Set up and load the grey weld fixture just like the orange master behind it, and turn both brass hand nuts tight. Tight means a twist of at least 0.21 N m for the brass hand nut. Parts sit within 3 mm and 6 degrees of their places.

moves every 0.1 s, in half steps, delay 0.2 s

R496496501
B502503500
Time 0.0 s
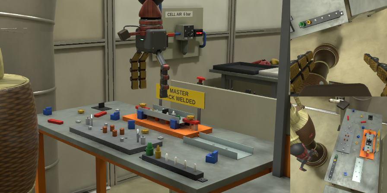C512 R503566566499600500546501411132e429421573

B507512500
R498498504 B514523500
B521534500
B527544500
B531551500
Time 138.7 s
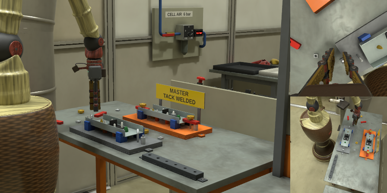C512 R442616742500600500512500401024e411460690

R464536568504516502500
R476538540
R490532517503502501500
R497518502
R499506498
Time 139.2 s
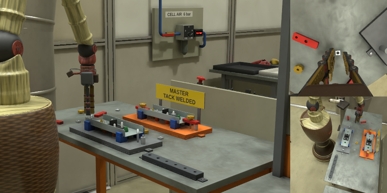C512 R435625757500600500499500400024e409469703

hold
hold
R499498498
hold
R499504498500498500500
R498516497500496500500
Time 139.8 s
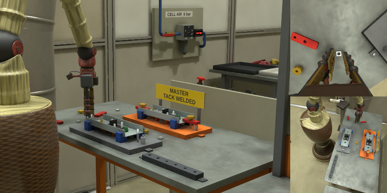C512 R434626757500600501499501400024e409470703

R498522497500494500500
R498518497
R499508498
R499500496
hold
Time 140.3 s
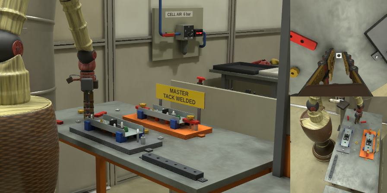C512 R434631758500600500502500400024e410473706

hold
hold
R499498498500500500488
hold
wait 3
Re505498511
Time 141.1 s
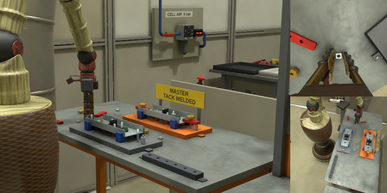C512 R434631757500600501502501400022e410473706

R499496496
hold
R499482498500500500494
R499458498
R499440498
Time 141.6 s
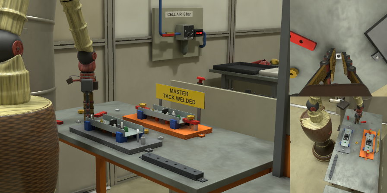C512 R434631757500600500502500400017e410472706

R499436498
R499448498
R500466500
R501482497
hold
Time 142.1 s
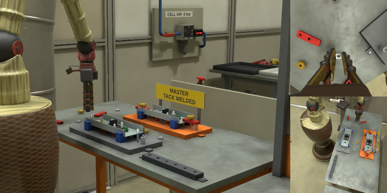C512 R434618757500600501502501400017e408464700

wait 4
R498496497
hold
hold
hold
R514480464502504499500
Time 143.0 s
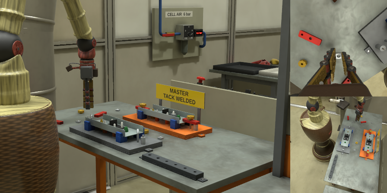C512 R434617757500600500502500400017e407464699

R530464427502510499500
R543452399501522502500
R547454391498534501500
R549462390498542501500
R550470389497546499500
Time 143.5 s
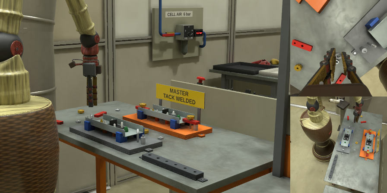C512 R442609740499600502487502401017e409455685

R549476387497546499500
R551480386497546499500
R550488384498548501500
R550494384498548501500
R550500384496546501500
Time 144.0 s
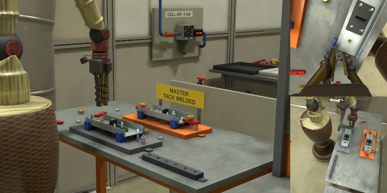C512 R455604711499600503448502414017e411449668

R549504387497542499500
R546510397497532499500
R539514411497520499500
R526522439
R513530465496504498500
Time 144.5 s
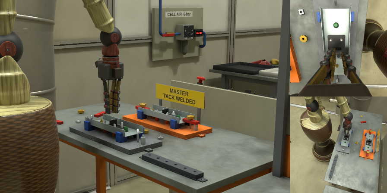C512 R467606684499600503424501435017e417449657

R504524485
R502512496499500498500
hold
R499500498
hold
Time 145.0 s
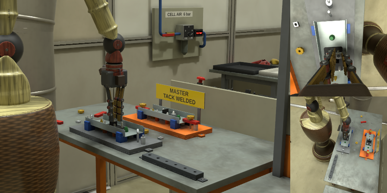C512 R469611680499600501423500436017e421451657

hold
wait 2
R499504498
R499510498
R499512498
R499506498
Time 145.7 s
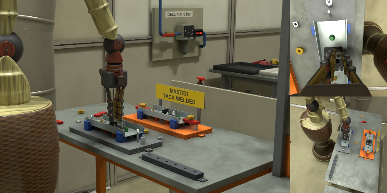C512 R469612680499600501423500436017e423452658

R499504498
R499506498
R499510498
R498512497
R498514497
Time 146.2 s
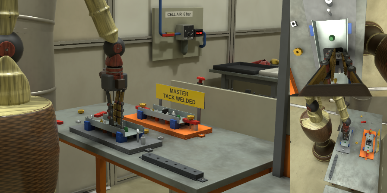C512 R469615680499600502423500436017e425454658

R499514498
R499512498
R499508498
hold
hold
